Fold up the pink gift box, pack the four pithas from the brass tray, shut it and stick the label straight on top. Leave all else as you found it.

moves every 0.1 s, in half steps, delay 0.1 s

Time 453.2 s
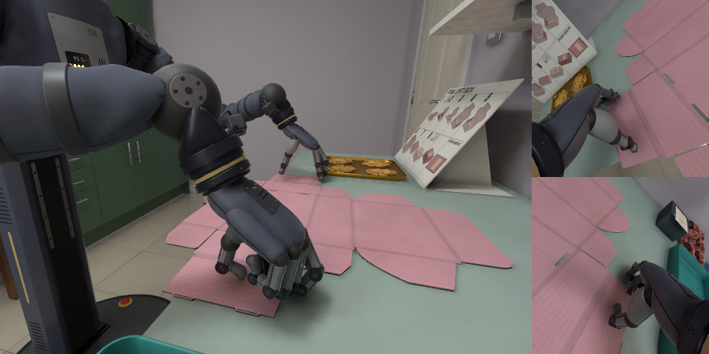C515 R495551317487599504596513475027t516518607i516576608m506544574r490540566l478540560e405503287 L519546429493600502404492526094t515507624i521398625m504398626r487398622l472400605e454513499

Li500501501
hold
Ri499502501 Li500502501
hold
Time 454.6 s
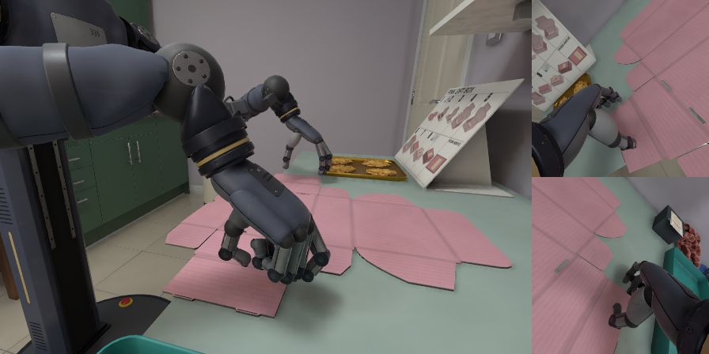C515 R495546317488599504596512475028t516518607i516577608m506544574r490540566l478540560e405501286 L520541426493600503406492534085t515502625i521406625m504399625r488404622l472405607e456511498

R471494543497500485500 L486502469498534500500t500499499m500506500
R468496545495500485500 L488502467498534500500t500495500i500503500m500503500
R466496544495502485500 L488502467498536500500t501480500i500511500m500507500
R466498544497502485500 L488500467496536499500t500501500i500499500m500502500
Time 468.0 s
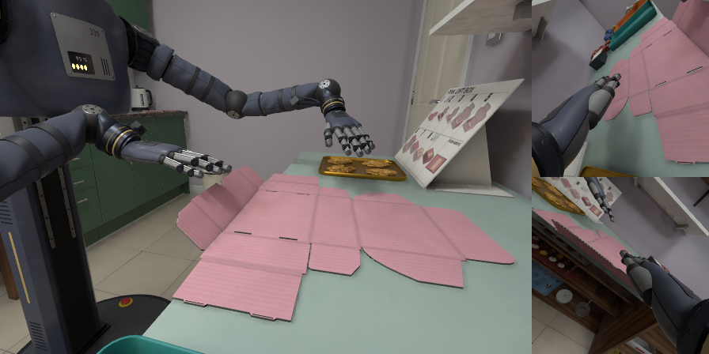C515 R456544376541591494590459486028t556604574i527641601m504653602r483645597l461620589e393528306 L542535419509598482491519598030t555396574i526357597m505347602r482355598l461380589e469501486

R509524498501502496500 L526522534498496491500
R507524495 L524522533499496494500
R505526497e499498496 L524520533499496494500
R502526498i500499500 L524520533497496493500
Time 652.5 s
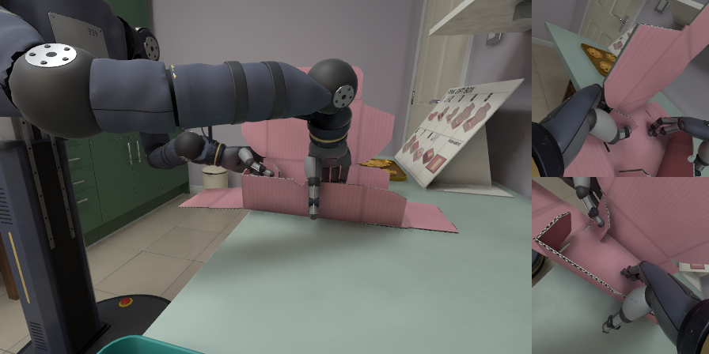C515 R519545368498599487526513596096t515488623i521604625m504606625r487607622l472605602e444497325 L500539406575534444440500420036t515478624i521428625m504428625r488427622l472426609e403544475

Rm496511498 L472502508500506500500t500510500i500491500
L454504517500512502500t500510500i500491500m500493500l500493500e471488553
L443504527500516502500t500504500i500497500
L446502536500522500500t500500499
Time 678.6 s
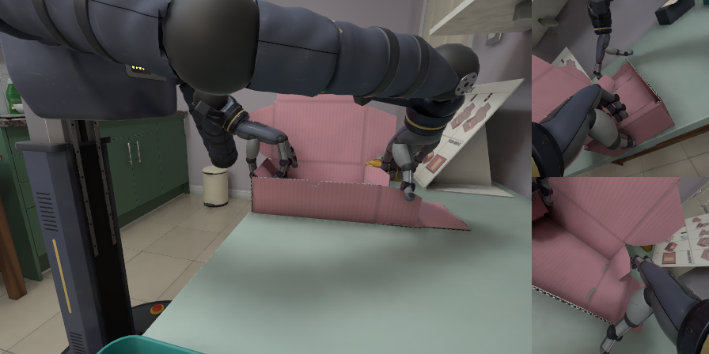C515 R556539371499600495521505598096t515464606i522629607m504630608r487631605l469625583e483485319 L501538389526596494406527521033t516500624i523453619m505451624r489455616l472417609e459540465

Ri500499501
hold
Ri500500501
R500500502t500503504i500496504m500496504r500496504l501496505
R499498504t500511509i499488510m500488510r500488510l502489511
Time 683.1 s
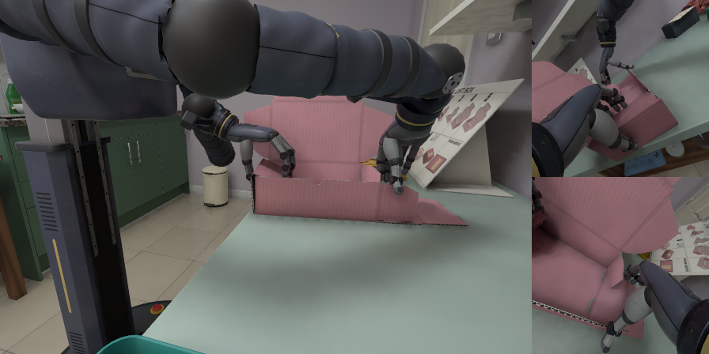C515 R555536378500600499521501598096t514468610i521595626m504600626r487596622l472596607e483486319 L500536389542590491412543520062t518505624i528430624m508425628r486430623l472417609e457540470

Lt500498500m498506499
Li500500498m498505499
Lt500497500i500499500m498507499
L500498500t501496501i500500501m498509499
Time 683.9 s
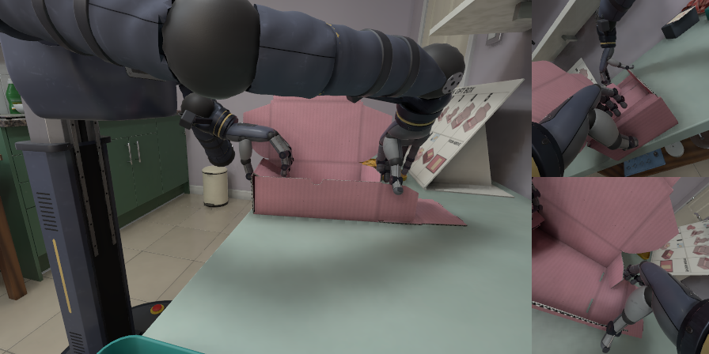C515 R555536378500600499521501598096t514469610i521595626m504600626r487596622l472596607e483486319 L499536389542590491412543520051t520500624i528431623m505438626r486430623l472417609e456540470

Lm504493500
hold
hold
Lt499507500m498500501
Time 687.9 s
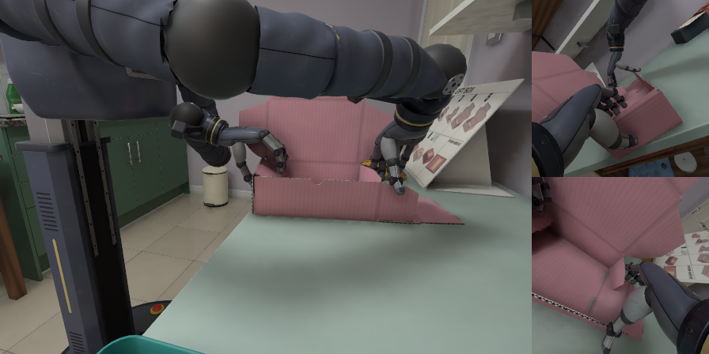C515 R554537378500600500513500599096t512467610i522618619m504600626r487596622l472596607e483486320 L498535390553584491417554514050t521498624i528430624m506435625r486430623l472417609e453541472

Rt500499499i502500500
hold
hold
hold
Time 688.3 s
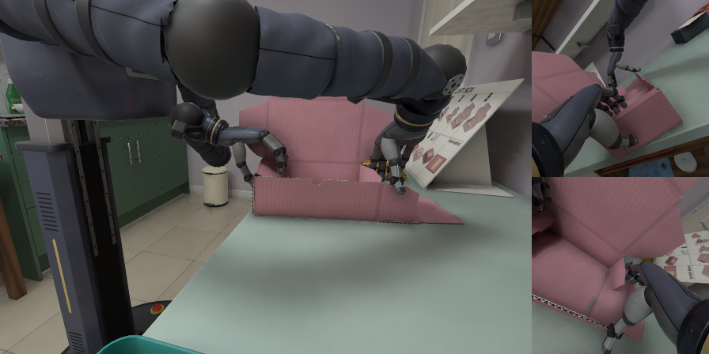C515 R553537378500600500513500599096t512466608i523620618m504600626r487596622l472596607e483486320 L498535390553584491417554514051t521498624i528430624m506434625r486430623l472417609e453541472

Ri501501499 L491510496500490510500t496501500i498499500m499499500r501496499l501501500
L483520494502482521500t494488500i493499501m498502499r501503499l501509500
Ri501502499 L485516493502486519500r501506499l500516500e462514457
Ri501504498 L495508497501496513500
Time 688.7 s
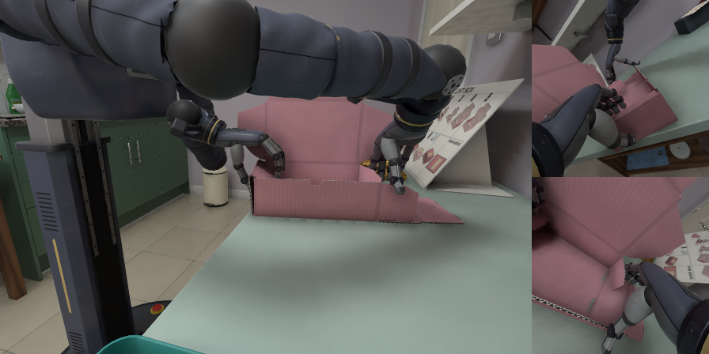C515 R553537378500600500513500599096t512465608i523618619m504600626r487596622l472596607e483486320 L495538389546589496411546507047t516492624i524429624m504432626r487430622l473422610e450542467

L500506500502500511500t500493500i498503500m500507499r500506499l500510500e484504489
Ri500498501 L504504501501500513500i499504500r500502499l500506500
Ri499493504 L504504501501500515500t500494500i500504500m500507499r500502499
Ri499492504 L504504501501500515500t500492500i500504500m500507499l500504500
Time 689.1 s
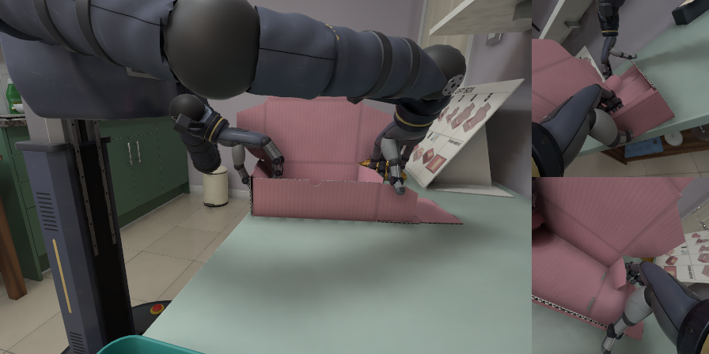C515 R553537378500600500513500599096t513465608i523620618m504600626r487596622l472596607e483486320 L495539389537593497408537508038t516487624i521432624m504436625r487436621l472436610e446544463

Ri500497502 L504504501500500512500t500494499l501504500
Ri501500500 L504504501500500510500r500499500
Ri501503499 L504504501501500506500t500498500
L504502499501500504500t500499500i500499500
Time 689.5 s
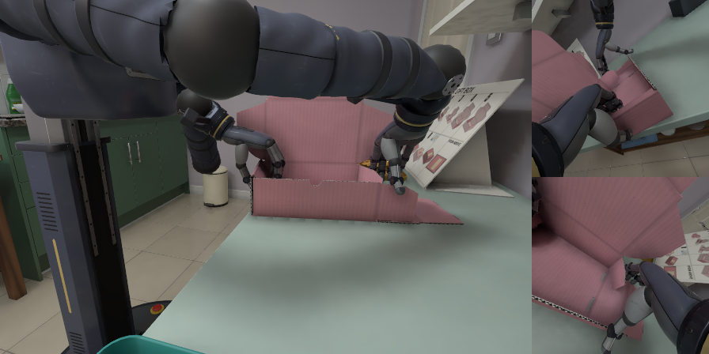C515 R553537378501600500513500599096t513465608i522616620m504600626r487596622l472596607e483486320 L495540389529596498405529508032t516484624i521435624m504440625r487436621l473440610e446544460

Li500499501m500501500
Lt500499500r500499500
hold
Lt500499500i500499500
L500502500t500495500i500501500
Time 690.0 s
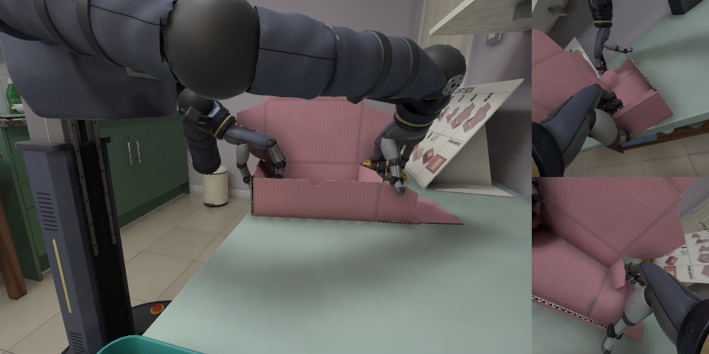C515 R553537378500600500513500599096t513465608i522617619m504600626r487596622l472596607e483486320 L495540389527596498404527508034t515486624i521434625m504441625r487435621l473440610e447544459

L496504501499500504500t501483498i500507498m500504499r500501500
L492506500500500510500t502477496i500510497m500506498
L490506500501498513500t502476495i500511497m501509497r500502500l500501500
L490504500500498510500t502480495i500510498m501512496l500505500
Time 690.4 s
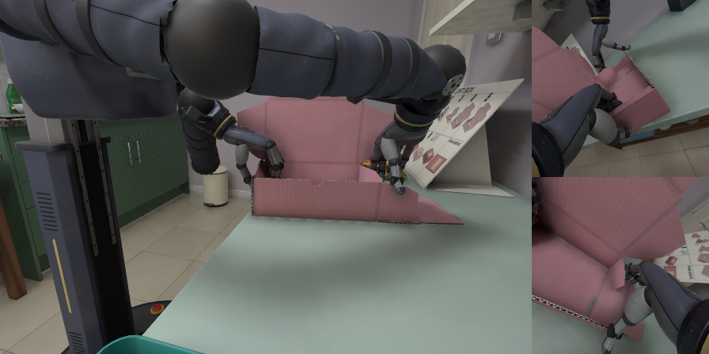C515 R553537378501600500513500599096t512465608i522617619m504600626r487596622l472596607e483486320 L494541389523597498403523508019t516475623i521442623m504442625r487435621l473440610e446544458

L490502500500500510500t501484496i499509498m501513496r500502500l500506500
L489504502500500510500t501486496i499509498m500511497r500502500l500506500
L492502500t501484495i499509497m500512496l500505499
Lt502481494i500510497m501513495r500502499l500502499
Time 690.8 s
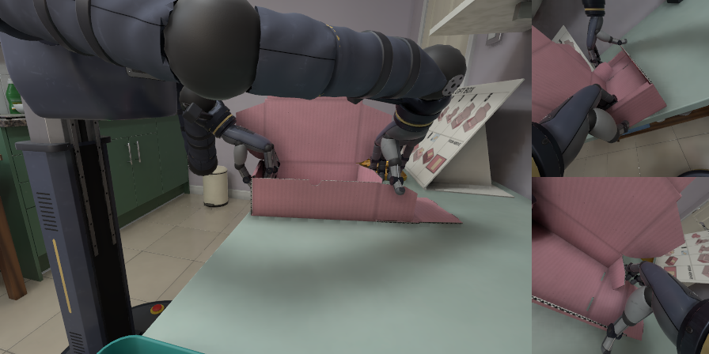C515 R553537378500600500513500599096t513465608i523617619m504600626r487596622l472596607e483486320 L491542389516599499402516507005t516468622i520448623m504449625r487438621l472446610e444544456

Ri500498501 Lt503478492i500511496m502514494r500502499l501502499
Ri499495502 Lt503475491i500512496
Ri499494503 Lt503473490i499513495l500501500
Ri499495502 Lt503472489i498513494m501514493
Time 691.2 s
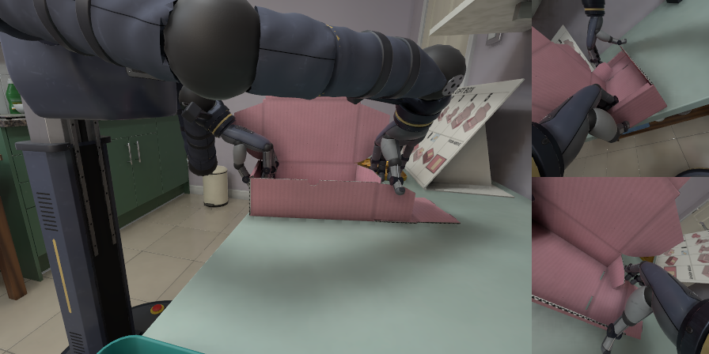C515 R553537378500600500513500599096t513465608i522612622m504600626r487596622l472596607e483486320 L491542389516599499402516508004t516469623i523450624m504451626r487440620l473448609e444544456

L500502500t503471488i496514493r500501500
Lt503469487m501514492l498501500
hold
R500498500500498500500 L500502500500500500500t504468486i497516492r500501500l499501500
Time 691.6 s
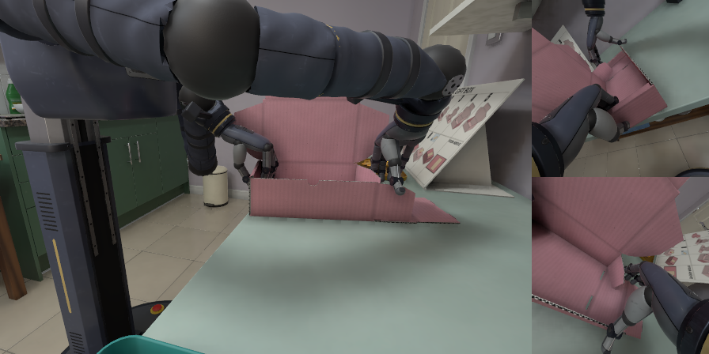C515 R553537378501600500513500599096t513466608i521609623m504600626r487596622l472596607e483486320 L491541389516599499402516508003t516469623i522451624m504451626r487441620l473448609e444544456

R498494500500496500500 Lt504467485m502515491r501502500l500502499
R496492497500494500500i500499500
R495494495500492500500i500496502
R495498495500490500500i499493502
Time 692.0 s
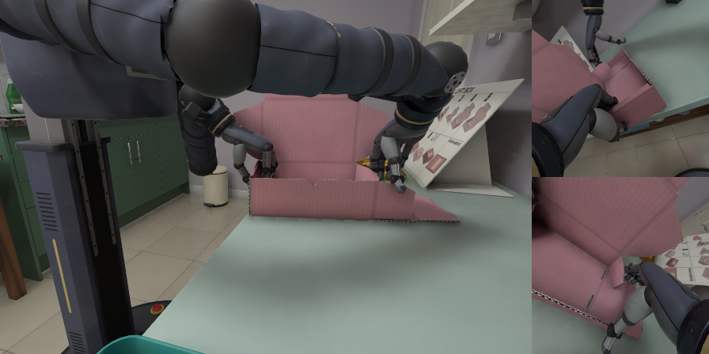C515 R553536378500600500509500600096t512466608i521609623m504600626r487596622l472596607e483486320 L491541389515599499402516508003t516469623i521451624m503451626r488442620l472448609e444544456

R495500495500490500500i499492503
R497500495500492500500
R498500498
hold
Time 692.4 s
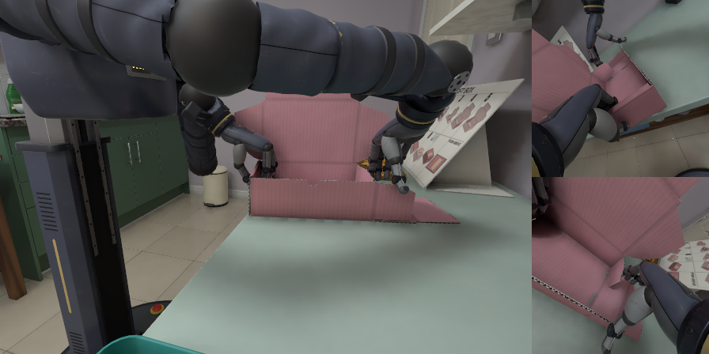C515 R552536376501600500503500600096t512466608i519602625m504600626r487596622l472596607e483485320 L491541389515599499402515508003t516469623i521451624m503451626r488442620l472448609e444544456

hold
Rt500501501i501500500 Li499517491m502516490r500501500l500501500
Rt501504505m500501500r500501500
Rt502511509i501502499m500503500r500504500l500502499
Rt502518512i501503499m500505500r500506500l500504498
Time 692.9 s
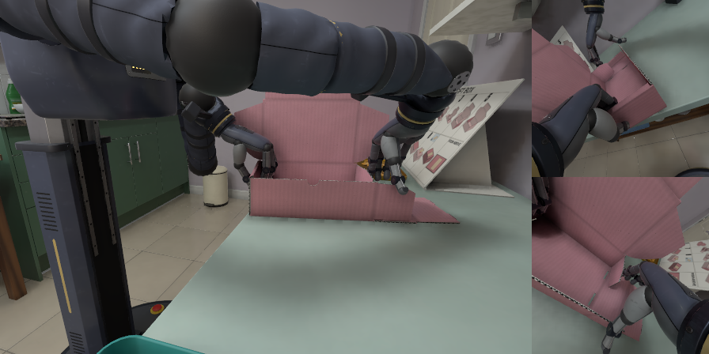C515 R552536377500600500503500600096t513469612i520602625m504600626r487596622l472596607e483485320 L491541389515599499402515508003t516469623i520451624m504451626r488443620l472448609e444544456

Rt502516509m500506499r500507500l500507497
Rt501510505i501502500m500504500r500506500
Rt501506502m500502500r500505500l499505497
Rt501505502i502500500
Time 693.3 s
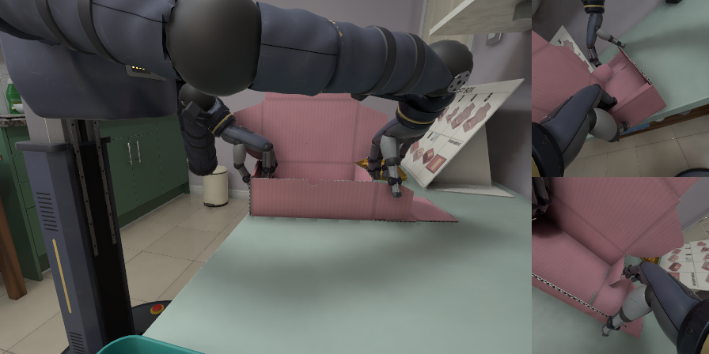C515 R552536376500600500503500600096t515485622i520607624m504606625r487605622l472602603e483485320 L491541389515599499402515508003t516469623i519451624m504451626r488443620l472449609e444544456

Rt501505502
hold
Rl500501500
Rt501503501i501499501m500498500r500498500l500499501
R499504506t500501501i500490501m500490500r500490500l501493504
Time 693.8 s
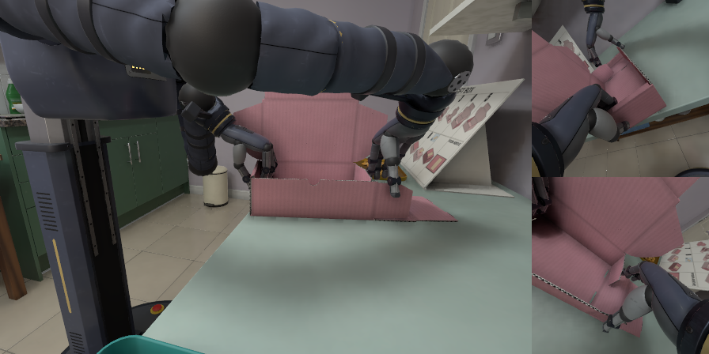C515 R552536376500600500503500600096t515489623i521604625m504607625r487607622l472604602e483485320 L491541389515599499402515508003t516469623i519451624m504451626r488443620l472449609e444544456

R498506512500498500500i500488501m500488500r500489500l501491505
R499506516i500488500m500489500r500489499l501491504
R498508518500496500500t501502501i500490500m500488500r500489500l500490504
R500508518i500490500m500488500r500489500l500492503 Lt504468486r500501500l501502499
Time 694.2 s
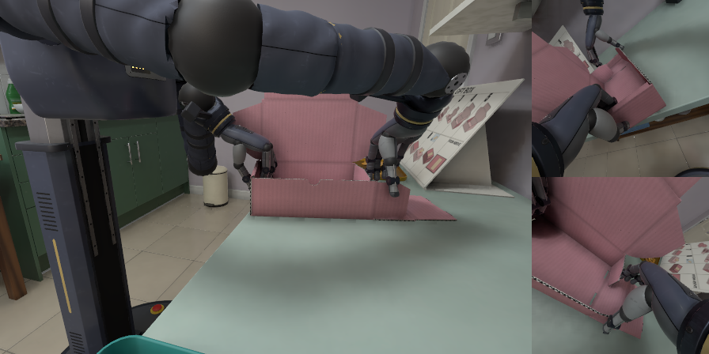C515 R552536378500600500502500600091t514487623i521592626m504595625r487595622l473596607e484485322 L491541389515599499402515508003t516469623i519451624m504452626r488443620l472449609e444544456

R501510516500496500500i500489500m500488500r500488500l500488502
R500510512t502502501i500490500m500488500r500488500l500487500
Ri500490500m500489500r500489500
R495508503t501512504i500500499m500501500r500497500l500499499
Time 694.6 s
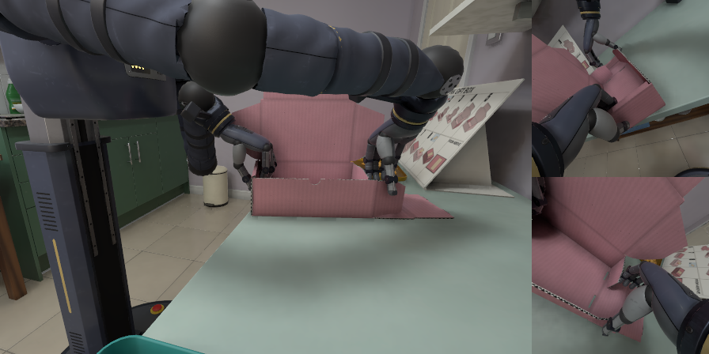C515 R552536381501600499500501600081t514484622i520580626m504580626r487581622l473581610e484485325 L491541389515599499402516508003t516469623i519451624m504452626r488444620l473450609e444544456

R491508502t501512504
R484508501
R477506501502498500500
R473504503t503506502i501500501 L502502500
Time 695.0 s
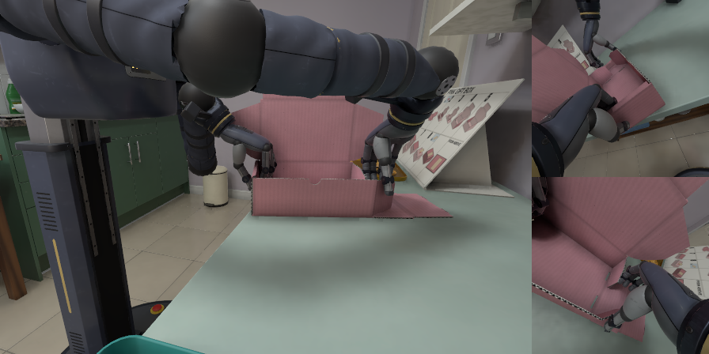C515 R550537382501600499500501600073t512491624i520579625m504581626r487577622l473580609e484486323 L491542389515599499401515508003t516469623i519451624m504452626r488444620l473450608e444544456

R471506502502498502500t504505501i501499500m500499499
R471506502t505509502i501495500m500496499r500497500l500496500 Li500518490r500501500
R471504500t505509502i500494499m500495499r500496500
R471502500502500500500t505509502i500494500m500495500r500496500l500496500
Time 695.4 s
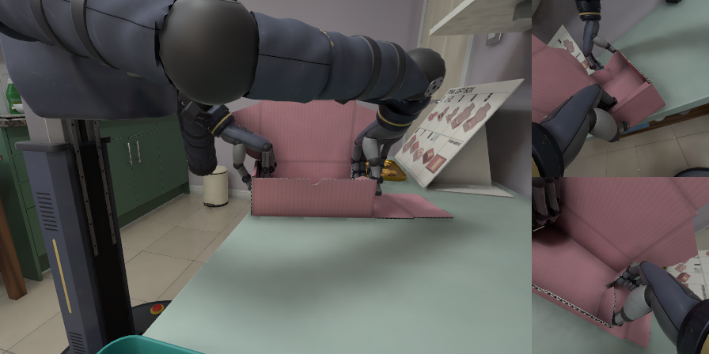C515 R545537382500600499497501600065t510498625i521577625m504580625r487577622l473579609e482488318 L491542389515599499401515508003t516469623i520451624m504452626r488444620l473450608e444544456

R476502499500498498500t504508501i500495500m500496500
R480502500t503507500i500496500m500496500
R486500499t503506499i500496499m500496499
R492500500t502506499i500496499m500496499
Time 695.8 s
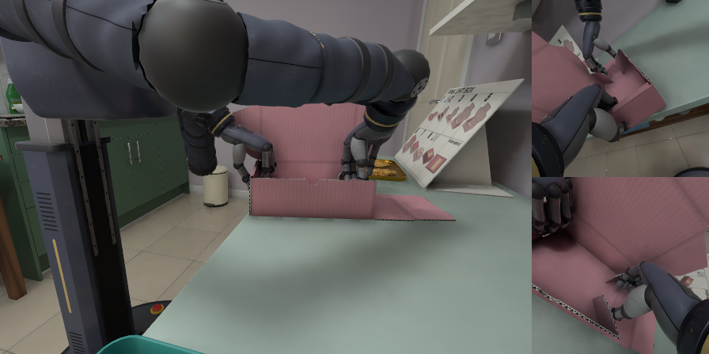C515 R540537382501600499496501600046t513510627i521569625m504574625r487573622l473575609e480489314 L491542389515599499401515508003t516469623i520451624m504452626r488445620l473450609e444544456

Rt502506499i500495499m500496499
Rt501508499i500495500m500496500
Rt502517496i500497500
Rt501510497i500501501m500500501
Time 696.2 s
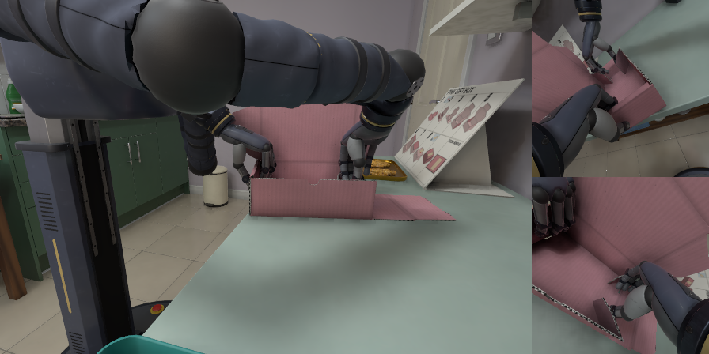C515 R539537383501600500496500600033t515518626i520563624m504569624r487573622l473575609e479489313 L491542389515599499401515508003t516469623i520451624m504452626r488445620l473450609e444544456

Rt500497499i500507501m500503501
Rt500489501
Ri501506501
Rm500501500
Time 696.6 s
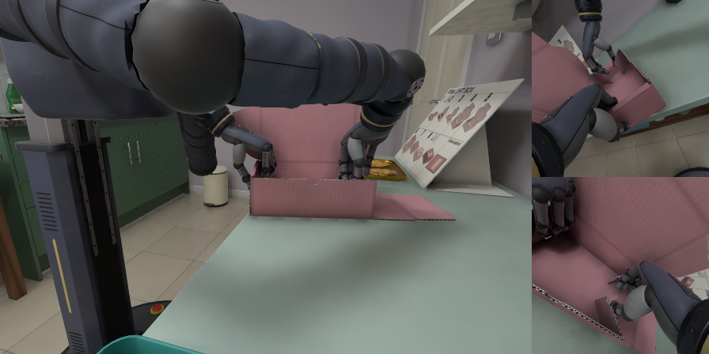C515 R539537383501600500497500600030t515524623i520567624m504570625r487573622l473575609e479489313 L491542389515599499401515508003t516469623i520451624m504452626r488445620l473450609e444544456

hold
Rt500497500m500501500
R497502504t500497500i500502500
R495502505t500496500
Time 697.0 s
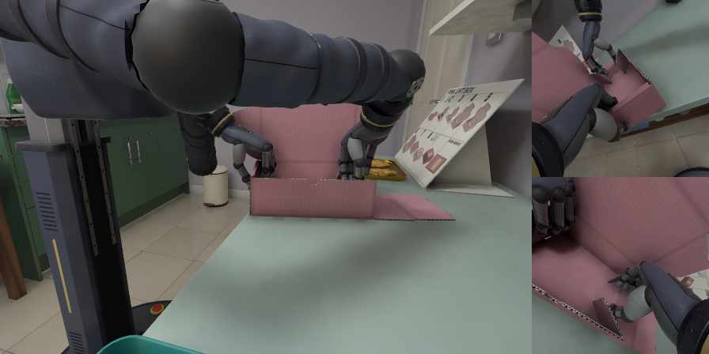C515 R539537383501600500497500600035t515519624i521569625m504571625r487573622l473575609e479489313 L491542389515599499401515508003t516469623i520451624m504452626r488445620l473450609e444544456

Rt500498500
Rt501501500i499500500
Rt501504500i500499500m500499500
hold
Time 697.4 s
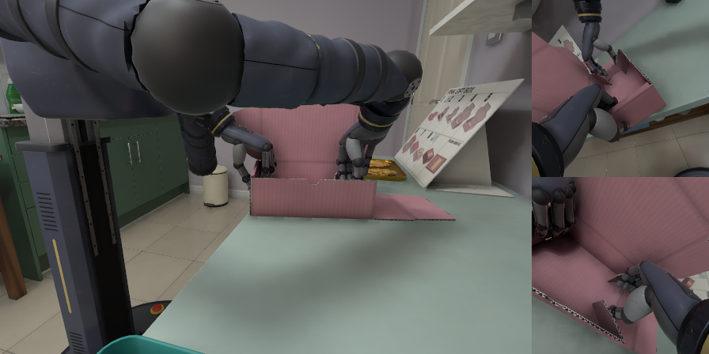C515 R538538383501600500496500600038t515517624i521570625m504572625r487573622l473575609e479490313 L491542389515599499401515508003t516469623i520451624m504452626r488445620l473450609e444544456

Rt501502500 Lt503468487r500501500
Rt500499500
Rt500497500i500501500m500501500
hold
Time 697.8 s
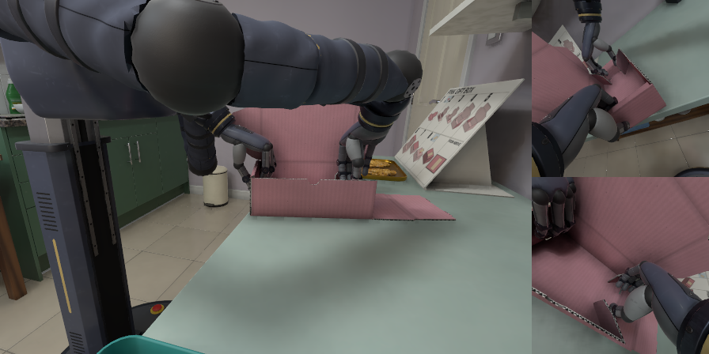C515 R538538383501600500497500600034t515521624i521569625m504571625r487573622l473575609e479490313 L491541389515599499401515508003t516470624i520451624m504452626r488446620l473450609e444544456

hold
hold
hold
hold
Ri500501500
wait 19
Lt503469487i499518489r500501500l499500500
hold
hold
hold
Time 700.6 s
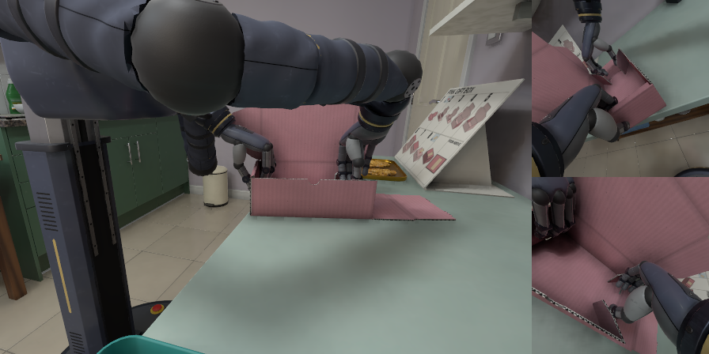C515 R538538383501600500497500600036t515519624i521569625m504572625r487573622l473575609e479490313 L491542389515599499401515508003t516470624i521451623m504452626r488447620l473450609e444544456

hold
hold
hold
hold
hold
Li498518490r500501500l500501500
hold
hold
hold
hold
hold
Lr500501500l501502500
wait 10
Lr500501500l501502499
hold
hold
hold
hold
hold
R502500500
R515498499
R529496500
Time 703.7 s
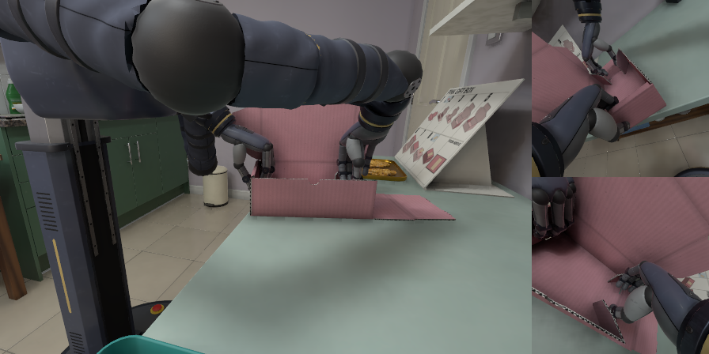C515 R538538383501600500497500600037t515519624i521569625m504572625r487573622l473575609e479490313 L491542389515599499401515508003t516470624i522451623m505452626r488450620l473451609e444544456

R536498501
R537500499
R535498499t501500500
R533494499500502500500m500499500
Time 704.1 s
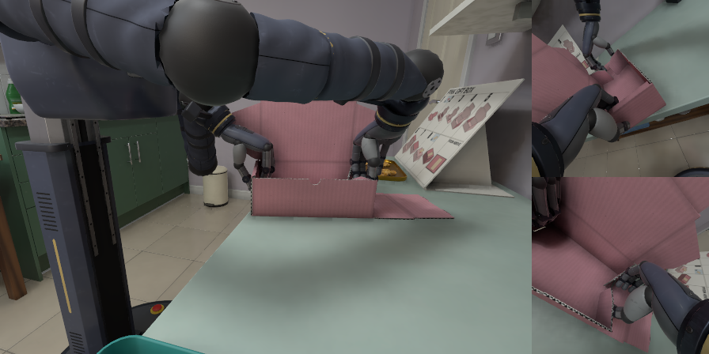C515 R546537383500600500497500600037t515518624i521569625m504572625r487573622l473575609e482488319 L491542389515599499401515508003t517470624i522451624m505452626r488450620l473451609e444544456

R527484499t500501500
R517472497500502500500t500503500i500499500
R500458492502504498500t500502500i500502500m500501500
R483450484506506499500t500502501i500503501m500502501
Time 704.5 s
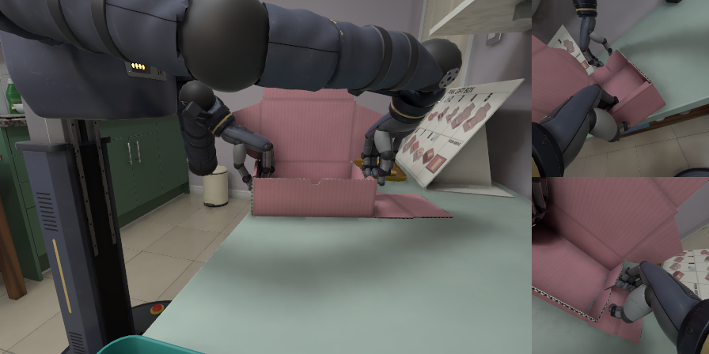C515 R551533383500600500498500600035t515520624i521569625m504571625r487573622l473575609e485484324 L491542389515599499401515508003t517470624i522451624m505452626r488450620l473452609e444544456

R461460480506506499500
R445476480506506501500m500501500
R434490482506506501500
R432496484506506501500
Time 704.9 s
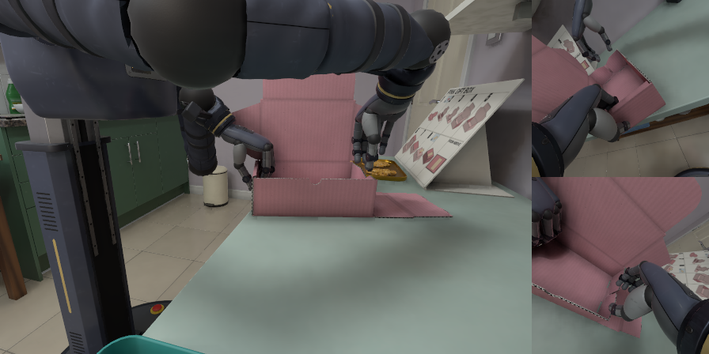C515 R541525379501600504503496600037t515521625i521573626m504572625r487573622l473575609e480484311 L491542389515599499401515508003t517470624i522451624m505452626r488450620l473452609e444544456

R432496482506506501500
R433496480508506502500
R433498480506506499500e450520445
R432500482506506501500
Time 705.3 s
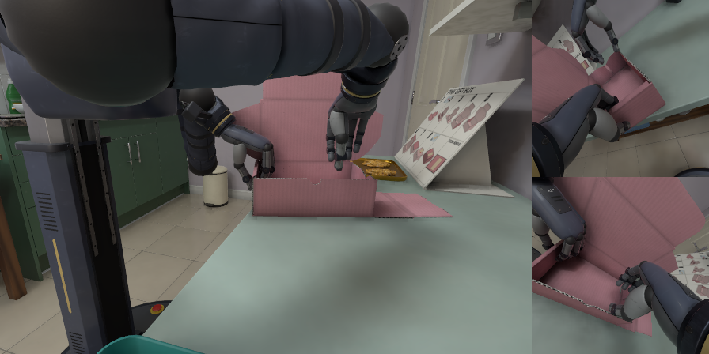C515 R526524375502600509508491599036t515521625i521573626m504573625r487573622l473575609e470488296 L491542389515599499401515508003t517470624i522451624m505452626r488450620l474452609e444544456

R432498484506506501500
R432498484506506501500
R432498482506506501500
R431500480506508501500
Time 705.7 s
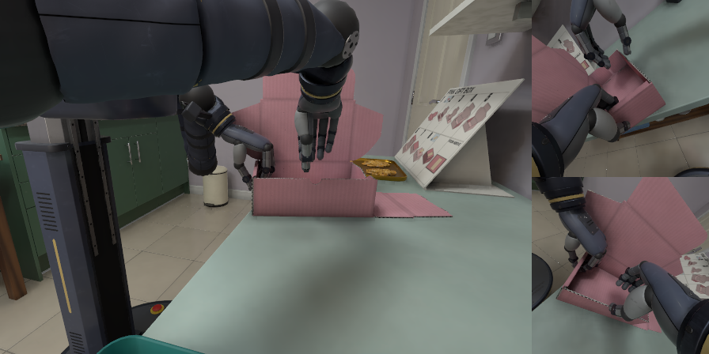C515 R511524372502599513512487598036t515521625i521573626m504573625r487573622l473575609e459490286 L491542389515599499401515508003t517470624i522451624m505452626r488450620l474452609e444544456

R430500482506508499500
R432504484506506499500
R439512489506504501500
R449520498506506501500
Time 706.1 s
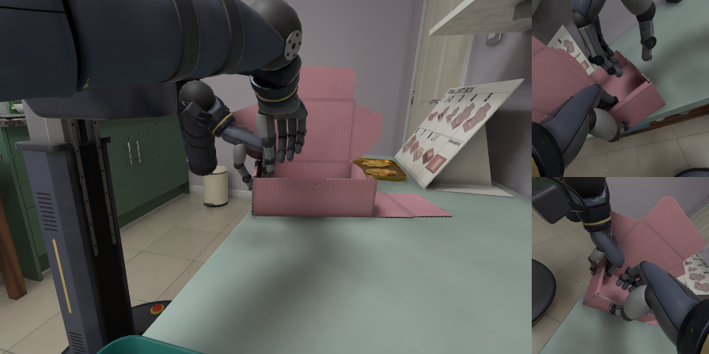C515 R496524368504598517518482597036t515521625i521573626m504573625r487573622l473575609e445491276 L491542389515599499401515508003t517470624i522451624m505452626r488450620l474452609e444544456

R463518501
R475512501502502500500
R487508501502502500500
hold
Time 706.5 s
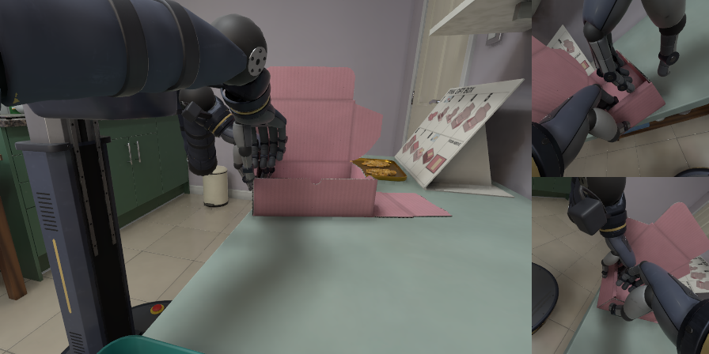C515 R489528368504598520520480596036t515521625i521573626m504573625r487573622l473575609e437492273 L491542389515599499401515508003t517470624i522451624m505453626r488450620l474452609e444544456

hold
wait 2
R506504499
R510508500 Li497519489m501515490r500501500
R506510499
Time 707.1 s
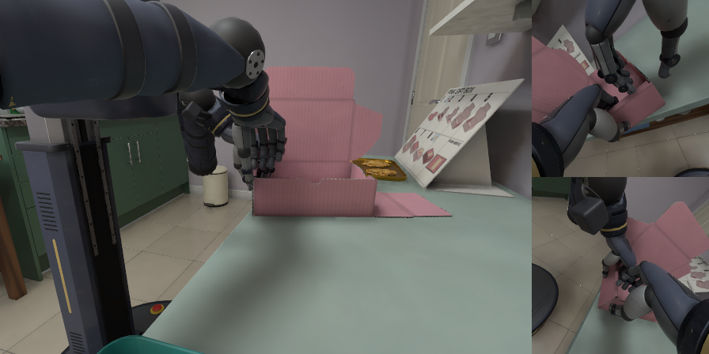C515 R489528368504598520521479596036t515521625i521573626m504573625r487573622l473575609e437492273 L491542389515599499401515508003t517470624i522451624m505453626r488450620l474452609e444544456

R502510500
R500514498
R500518498
R500522498
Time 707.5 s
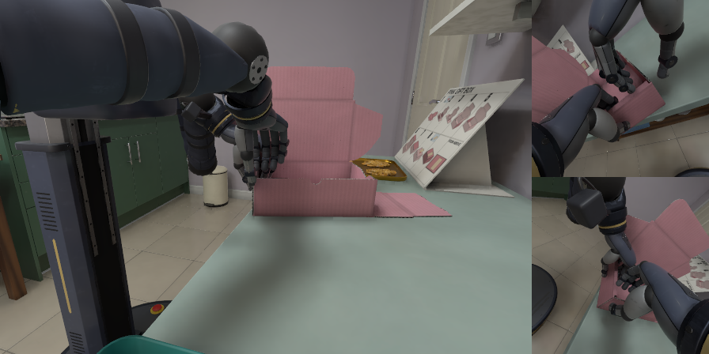C515 R490529369505598521521478595036t515521625i521573625m504573625r487573622l473575609e437493273 L491542389515599499402516508003t517470624i521451624m504453625r488451620l474452609e444544456

R500526500
hold
hold
L502504500t501472490i498518490m501513492
